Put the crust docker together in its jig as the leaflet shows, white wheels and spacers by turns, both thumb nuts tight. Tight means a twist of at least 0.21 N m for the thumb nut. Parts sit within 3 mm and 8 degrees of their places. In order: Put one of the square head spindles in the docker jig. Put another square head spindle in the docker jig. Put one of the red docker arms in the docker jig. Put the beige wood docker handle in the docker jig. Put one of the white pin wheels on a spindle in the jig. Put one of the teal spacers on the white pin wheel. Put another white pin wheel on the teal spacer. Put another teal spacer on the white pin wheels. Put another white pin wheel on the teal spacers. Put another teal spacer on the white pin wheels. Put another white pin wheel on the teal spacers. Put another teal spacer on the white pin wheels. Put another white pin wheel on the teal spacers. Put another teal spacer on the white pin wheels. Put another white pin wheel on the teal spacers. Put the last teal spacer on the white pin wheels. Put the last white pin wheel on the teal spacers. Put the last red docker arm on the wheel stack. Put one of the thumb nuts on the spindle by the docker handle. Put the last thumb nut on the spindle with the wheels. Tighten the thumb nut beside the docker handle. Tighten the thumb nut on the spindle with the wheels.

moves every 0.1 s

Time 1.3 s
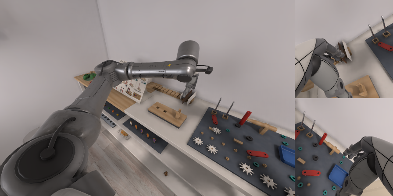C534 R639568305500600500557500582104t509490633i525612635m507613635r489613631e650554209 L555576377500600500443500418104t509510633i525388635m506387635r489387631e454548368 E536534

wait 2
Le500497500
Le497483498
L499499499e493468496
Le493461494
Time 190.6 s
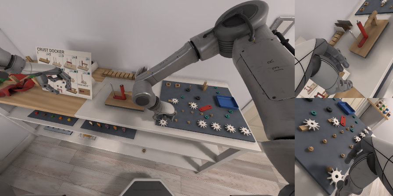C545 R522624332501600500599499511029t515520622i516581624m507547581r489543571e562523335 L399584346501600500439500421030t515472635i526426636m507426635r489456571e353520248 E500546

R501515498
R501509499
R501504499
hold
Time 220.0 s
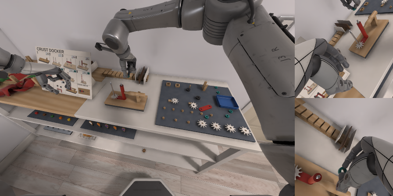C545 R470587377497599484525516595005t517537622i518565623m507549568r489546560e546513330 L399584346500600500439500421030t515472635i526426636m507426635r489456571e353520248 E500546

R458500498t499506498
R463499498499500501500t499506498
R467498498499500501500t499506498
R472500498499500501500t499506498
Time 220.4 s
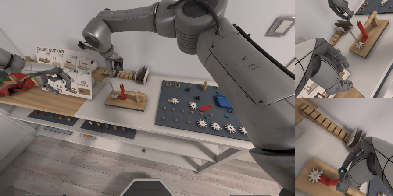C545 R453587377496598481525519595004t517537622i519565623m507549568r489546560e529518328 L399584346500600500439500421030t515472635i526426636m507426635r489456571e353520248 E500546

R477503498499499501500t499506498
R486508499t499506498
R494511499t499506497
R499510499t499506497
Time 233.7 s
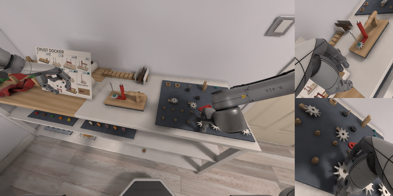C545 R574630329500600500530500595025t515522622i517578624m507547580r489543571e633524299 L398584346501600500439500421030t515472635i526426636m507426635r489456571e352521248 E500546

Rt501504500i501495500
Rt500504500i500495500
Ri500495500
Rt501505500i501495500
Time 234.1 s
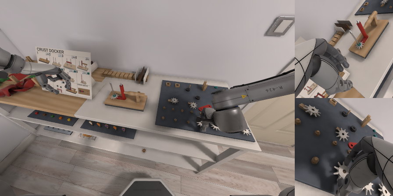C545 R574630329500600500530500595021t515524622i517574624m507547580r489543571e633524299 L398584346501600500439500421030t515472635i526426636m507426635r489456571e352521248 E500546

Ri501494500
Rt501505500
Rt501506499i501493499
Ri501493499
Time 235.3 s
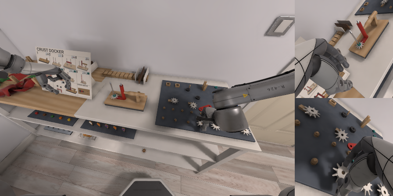C545 R574629329500600500530500595017t515525623i518570626m507547580r489543571e633524298 L398584346500600500439500421030t515472635i526426636m507426635r489456571e352521248 E500546

R500496498
R500496498i502490498
R500496499t501508499i502489497
R500496499i502489497
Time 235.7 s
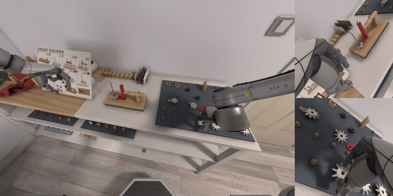C545 R574628329500600500530500595017t515524624i518568627m507547580r489543571e634523298 L398584346501600500439501421030t515472635i526426636m507426635r489456571e352521248 E500546

R501495499i501488496
R501495499
R500495499i502488497
hold
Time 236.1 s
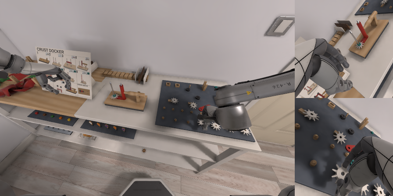C545 R573626329500600500530500595017t515523625i518567628m507547580r489543571e634522296 L398584346501600500439500421030t515472635i526426636m507426635r489456571e352521248 E500546

hold
R501500500
Rt501505498i501491496
R501498499t501509497i501488494m500500499
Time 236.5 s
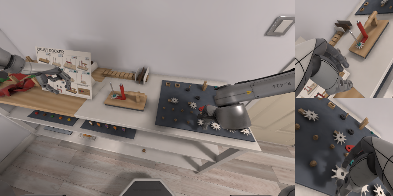C545 R574626329500600500530500595018t515523625i518566628m507547580r489543571e634521296 L398584346501600500439500421030t515472635i526426636m507426635r489456571e352521248 E500546

R500495499t501512496i502485492m500500497r500501497
R498489500t502515496i503484492m500500496r500500497e497491500
R496484501t502515496r500500497
R495477501t502515496m500500497r500500497
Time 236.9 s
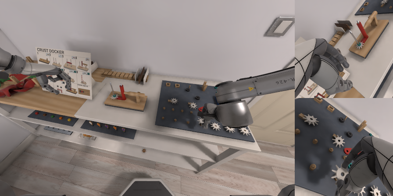C545 R572622330500600500530500595018t515522624i519564626m507547576r489543568e633519296 L398585346501600500439500421030t515472635i526426636m507426635r489456571e352520248 E500546

R494472502t502515496m500500497r500500497
R491466503
R487461504t502515496m500500497r500501497
R481458507
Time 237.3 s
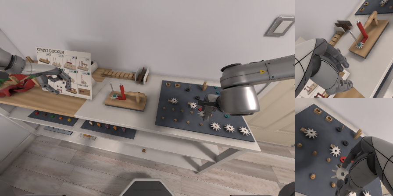C545 R568607332500600500530500595018t515522624i519564626m507547573r489544564e633512291 L398585346500600500439500421030t515472635i526426636m507426635r489456571e352521248 E500546

R475458510t502515496m500500497r500501497e482475505
R468462513
R461468514499498500500t502515496m500500497r500501498
R457476516499496501500
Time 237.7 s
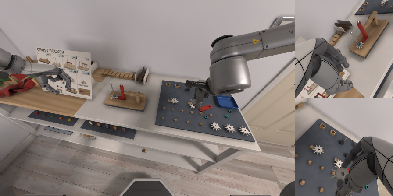C545 R553592337501600500529500596018t515522623i519564626m507547569r489545561e623502296 L398584346500600500439500421030t515472635i526426636m507426635r489456571e352521248 E500546

R455483517499495502500e464487527
R453490518499495502500t502515496m500502499r500501499
R452496518499495502500
R451500519499495502500
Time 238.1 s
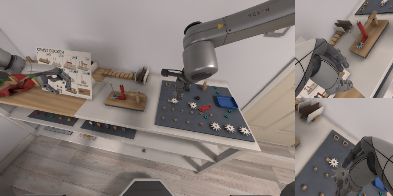C545 R533588345499600497522503598019t515522623i519564626m507549568r489546560e607497308 L398584346500600500439500421030t515472635i526426636m507426635r489456571e352521248 E500546

R452501519500496502500e458501527
R452500519500496502500
R452499518500496502500
R452499518500496502500
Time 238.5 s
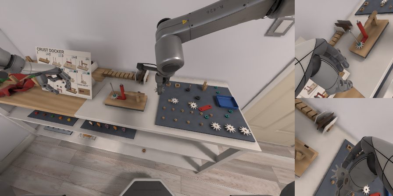C545 R512588352498600496516504599019t515522623i519564626m507549568r489546560e589498318 L399584346500600500439500421030t515472635i526426636m507426635r489456571e352521248 E500546

R452499518500496502500
R452499519500496502500e460507516
R453499519500496502500
R453498519500496502500
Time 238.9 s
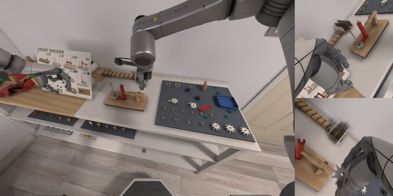C545 R491588360497600494511506599019t515522623i519564626m507549568r489546560e572501325 L399584346500600500439500421030t515472635i526426636m507426635r489456571e353520248 E500546

R453499519500496502500
R453499520500496502500
R452499519501496502500
R453499518501496502500
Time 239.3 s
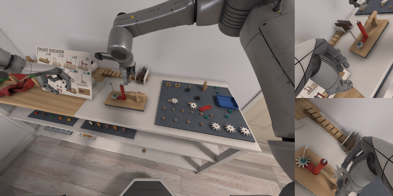C545 R470588368496600493505507600019t515522623i519564626m507549568r489546560e555507329 L399584346500600500439500421030t515472635i526426636m507426635r489456571e353520248 E500546

R456499517500496502500
R459499517500496502500
R464500516501497502500
R469501514501497502500
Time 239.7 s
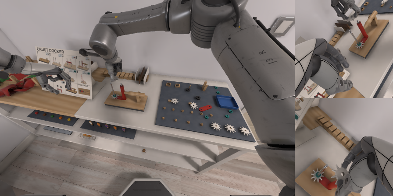C545 R453588374495599491499509600018t515522623i519564626m507549568r489546560e540514330 L399584346500600500439500421030t515472635i526426636m507426635r489456571e353520248 E500546

R474502511501497502500
R481505508
R490509505
R497511503
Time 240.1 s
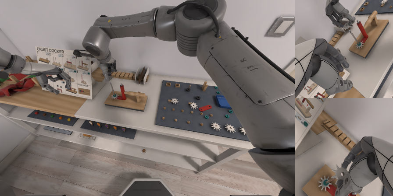C545 R445591377494599491497509600018t515522623i519564626m507549568r489546560e532519329 L399584346501600500439500421030t515472635i526426636m507426635r489456571e353520248 E500546

R500509501
R502505500
R502502499
hold
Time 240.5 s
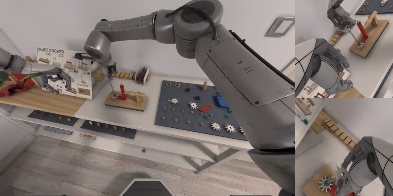C545 R445593378494599492497508600018t515522623i519564626m507549568r489546560e531521330 L399584346501600500439501421030t515472635i526426636m507426635r489456571e353520248 E500546

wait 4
R502498499
hold
hold
hold
R501500499
R502501499499500500500
R502502499
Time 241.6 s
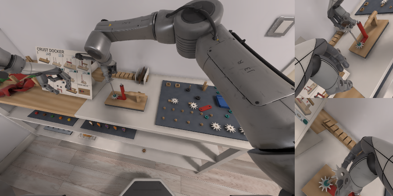C545 R445593378494599491497509600018t515522623i519564626m507549568r489546560e532521330 L399584346501600500439501421030t515472635i526426636m507426635r489456571e353520248 E500546

R502503499499500501500
R501504499499500501500
R501503499498500501500
R501502499
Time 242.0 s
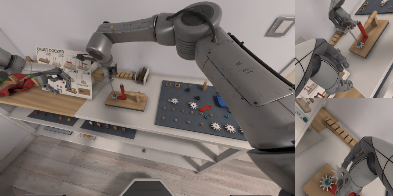C545 R445595378493599489497511599018t515522623i519564626m507549568r489546560e532523331 L399584346501600500439500421030t515472635i526426636m507426635r489456571e353520248 E500546

hold
R502501499
R502501499
R501501499
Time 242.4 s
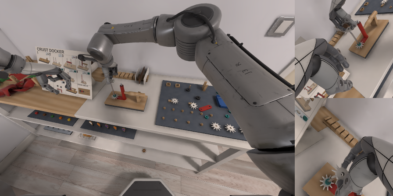C545 R446596378493599489497511599018t515522623i519564626m507549568r489546560e532523331 L399584346501600500439501421030t515472635i526426636m507426635r489456571e353520248 E500546

R501501499
R501502499
R501502498
R501502498
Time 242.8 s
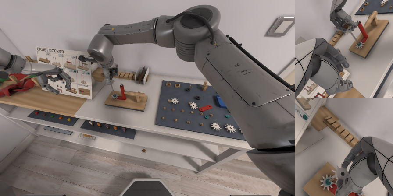C545 R446597378492599489497511599018t515522623i519564626m507549568r489546560e532524331 L399584346501600500439501421030t515472635i526426636m507426635r489456571e353520248 E500546

R501502499
R501502499
R501501499
R501500499
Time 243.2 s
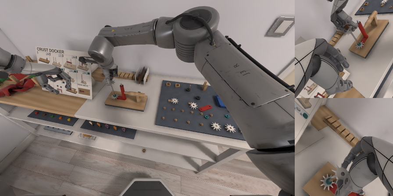C545 R445598378492599489497511599018t515522623i519564626m507549568r489546560e532525331 L399584346501600500439501421030t515472635i526426636m507426635r489456571e353520248 E500546

hold
hold
R501501498
R501502498
R501503499
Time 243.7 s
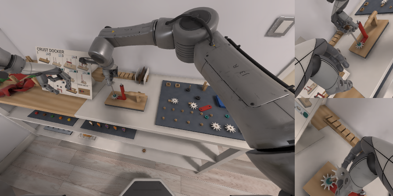C545 R445599378493599489497511599018t515522623i519564626m507549568r489546560e532525331 L399584346501600500439501421030t515472635i526426636m507426635r489456571e353520248 E500546

R501504499
R502505499
R502506499
R501505499
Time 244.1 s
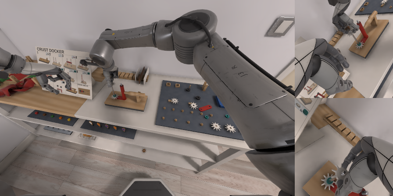C545 R446602378493599489497511599018t515522623i519564626m507549568r489546560e532526331 L399584346501600500439501421030t515472635i526426636m507426635r489456571e353520248 E500546

R501504498
R501503499
hold
R501500499
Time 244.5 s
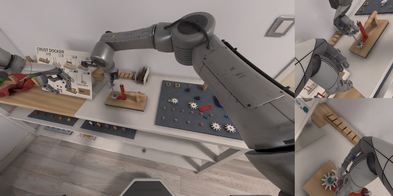C545 R445603378493599489497511599018t515522623i519564626m507549568r489546560e531527332 L399584346501600500439501421030t515472635i526426636m507426635r489456571e353520248 E500546

hold
hold
Rt501513499i501489496m500500501r500500501
Rt500503505i499504503m500499505r500498504
Rt498492508i498522507m500499509r500500507
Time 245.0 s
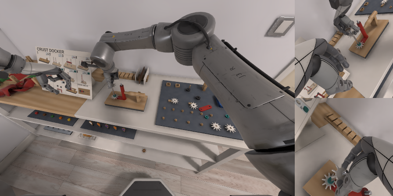C545 R445603378493599489497511599018t515523627i518566628m507548571r489545563e531527332 L399584346501600500439501421030t515472635i526426636m507426635r489456571e353520248 E500546

Rt497487507i498528506m500500508r500498509
Rt497483504i498527504m500500507r500498507
Rt498491501i499511501m500499504r500498504
Rt499496500i500502500
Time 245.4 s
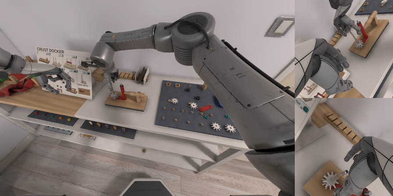C545 R445603378492599489497511599047t512508632i516594634m507547580r489543571e531527332 L399584346501600500439501421030t515472635i526426636m507426635r489456571e353520248 E500546

hold
Rt500502500
hold
hold
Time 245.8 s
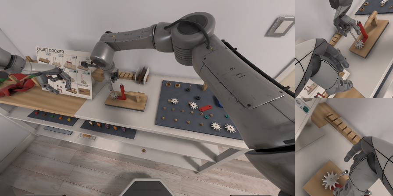C545 R445603378492599489497511599045t512509632i516593634m507547580r489543571e531527332 L399584346501600500439501421030t515472635i526426636m507426635r489456571e353520248 E500546

R502495499
R502489499
R501480498
R502473497
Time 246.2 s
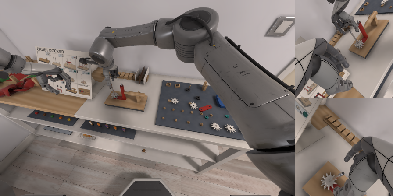C545 R446598378492599489497511599044t512510632i516593634m507547580r489543571e532525331 L399584346501600500439500421030t515472635i526426636m507426635r489456571e353520248 E500546

R512470495500501500500
R525472493501502500500
R539483489501503499500e532477499
R548495486500503499500i500499500
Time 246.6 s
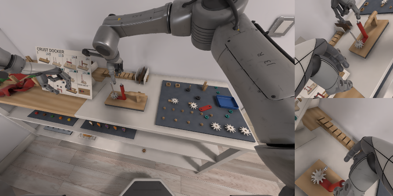C545 R457589375492599491500509600044t512510632i516593634m507547580r489543571e541516331 L399584346501600500439501421030t515472635i526426636m507426635r489456571e353520248 E500546

R553503485500504499500t500500499
R553505485500504498500i500498498
R553505484500504498500t500502500i500498500
R553504484500504498500t500506500i500494499m500500498r500500498
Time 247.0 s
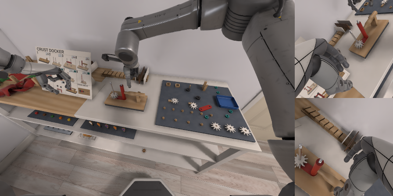C545 R478591369493599492506508599042t512510632i516591633m507547580r489543571e560509330 L399584346501600500439501421030t515472635i526426636m507426635r489456571e353520248 E500546

R554504484500504498500t501503497i500498497m499500500r500500501
R554504484500504498500t500501500i500499500r500500501e538490491
R553504484500504498500t500504500i501497500m500500499r500501499
R553504484501504498500t500499498i500499497m500500501r500501500
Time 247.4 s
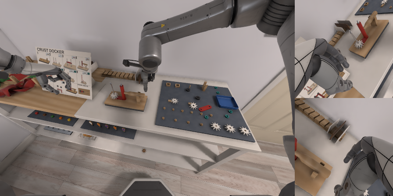C545 R500593363494600494512507599036t513515631i517587632m506547579r489544570e577505326 L399584346501600500439501421030t515472635i526426636m507426635r489456571e352521248 E500546

R553504484501504498500t501502495i500498495
R553504484500504498500i499500495r500499501
R553504485500504498500t501502495i500498496
R553504485500505498500t501503496i500496496e538498480
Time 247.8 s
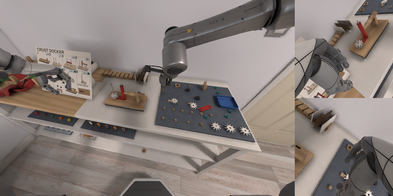C545 R522595358495600496517505598033t514516625i516584625m506547580r489543571e595504320 L399584346501600500439501421030t515472635i526426636m507426635r489456571e352521248 E500546

R553504485500505498500
R554504484500504498500t500502498i500497499
R554504484501504498500t500502499i500498500
R554504484501504498500t500503499i500497500e539503470
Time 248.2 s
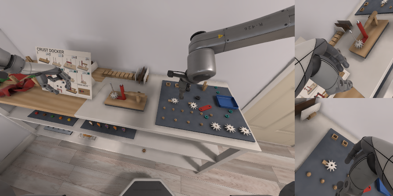C545 R544596352497600498523503597029t514519622i517580624m506547580r489543571e612504309 L399584346501600500439501421030t515472635i526426636m507426635r489456571e352521248 E500546

R552504484501504499500t500503500
R552504484500504499500t501504500i501496500
R552505484500505498500i500497500
R552507484501505498500i500496500e533509461
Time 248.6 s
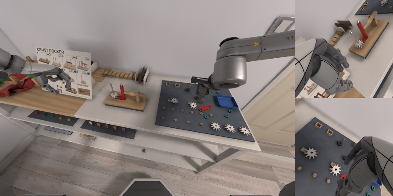C545 R565598346498600499530502596023t515523622i517576624m506547580r489543571e629507294 L398584346501600500439501421030t515472635i526426636m507426635r489456571e352521248 E500546

R549513486501505498500t501504500i500498500
R545521487501504498500t500502500i500498500m500500499
R536532490501503498500t500505499i501495498m500500497r500501498
R527540492t500502500i500499500m500501500r500501500
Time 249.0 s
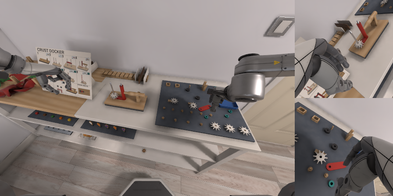C545 R582609342500600500534500594017t516527622i518573623m506547578r489544570e639514281 L398584346501600500439501421030t515472635i526426636m507426635r489456571e352521249 E500546

R516541496t500502500i500498500m500500501
R507538498500500500500i500502501r500500501e496513518
R502532498
R500525498i500501500
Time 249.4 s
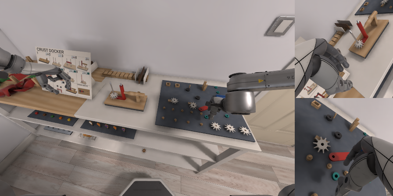C545 R586624341500600500534500594017t516528622i518574623m506547580r489544571e639519286 L398584346501600500439500421030t515472635i526426636m507426635r489456571e352520248 E500546

R500517499
R500511499
hold
hold
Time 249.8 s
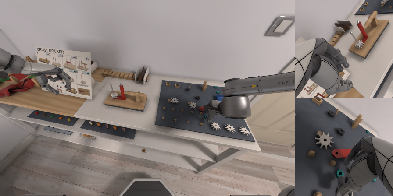C545 R585629341500600500534500594017t516528622i518574623m506547580r489544571e638522290 L398584346500600500439500421030t515472635i526426636m507426635r489456571e352521248 E500546

R500499499
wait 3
R500500499
hold
R500500499
hold
hold
R500500499
R500501499
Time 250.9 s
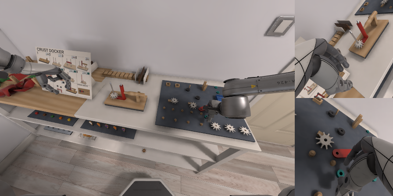C545 R585629341500600500534500594017t516528622i518574623m506547580r489544571e638522290 L398584346501600500439500421030t515472635i526426636m507426635r489456571e352521248 E500546

R501503499
R501504499
R501505499
R501505499
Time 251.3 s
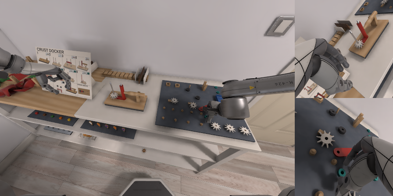C545 R585631341500600500534500594017t516528622i518574623m506547580r489544571e638523291 L398584346501600500439500421030t515472635i526426636m507426635r489456571e352521248 E500546

R501504499
R501503499
R500502499
R500501499
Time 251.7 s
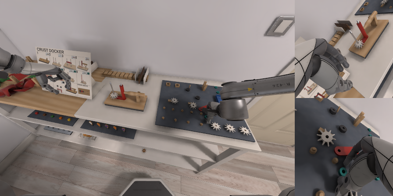C545 R586632341500600500534500594017t516528622i518574623m506547580r489544571e638524292 L398584346501600500439500421030t515472635i526426636m507426635r489456571e352521248 E500546

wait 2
Rt500503500i500497501
Rt501505500i500496501
hold
Rt501505500i501495500
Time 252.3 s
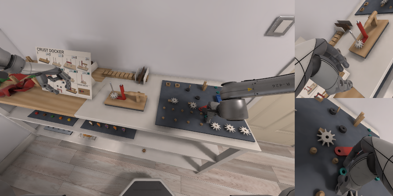C545 R585632341500600501534499594012t517532622i518572624m506547580r489544571e638524292 L398584346501600500439500421030t515472635i526426636m507426635r489456571e352521248 E500546

Rt501505500i501495500
Ri501495500
Rt501505500i500496500
Rt500501500i500499500
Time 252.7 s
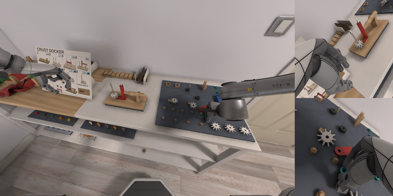C545 R585632341500600501534499594006t517536622i519568624m506547580r489544571e638524292 L398584346501600500439500421030t515472635i526426636m507426635r489456571e352521248 E500546

Rt500503499i500496499m500500498r500500499
Rt500505498i500495498m500500496r500500497
Rt500505498
Rt500506498i501494498m500500497r500500497
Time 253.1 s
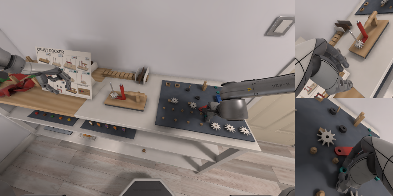C545 R585632341500600500534499594004t517536622i518567623m507547577r489544569e638524292 L398584346501600500439500421030t515472635i526426636m507426635r489456571e352521248 E500546

Rt500505498m500500497r500500497
Rt500505499m500500497r500500497
Rt500505499m500500497r500500497
Rt500505499m500500497r500501497
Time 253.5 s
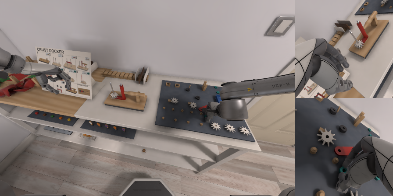C545 R585632341500600500534500594004t517536622i518567623m507547573r489544565e638524292 L398584346501600500439500421030t515472635i526426636m507426635r489456571e352521248 E500546

hold
Rt500505498m500500497r500501497
hold
hold
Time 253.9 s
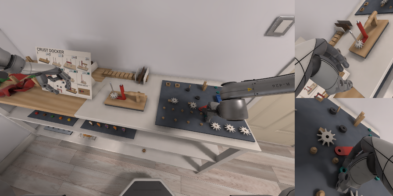C545 R585632341500600500534500594004t517537622i518567623m507547569r489545561e638524292 L398584346501600500439500421030t515472635i526426636m507426635r489456571e352521248 E500546

Rt500505499m500501498r500501499
R501500499
R501499499
hold
R500498499
hold
